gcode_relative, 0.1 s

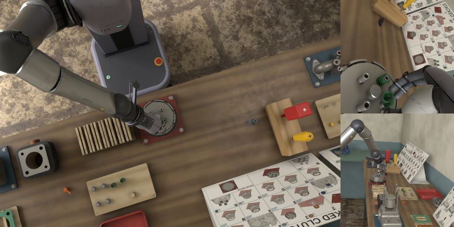R 455 36 110, 0 0 -100, 71 70 0, 23, tips 12 21 104, 20 58 106, 6 57 105, -8 34 55. Base. Camera 548 61 1122, -11 3 -99, 30 95 0

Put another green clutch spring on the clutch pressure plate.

G91 G1 X10.4 Y-12.2 Z-0.2 A0.0 B0.0 C0.2 S25.3
M100 (thumb) 0.0 -1.2 0.0
M100 (index) 0.1 0.5 -1.1
M100 (ring) 0.0 -0.1 1.0
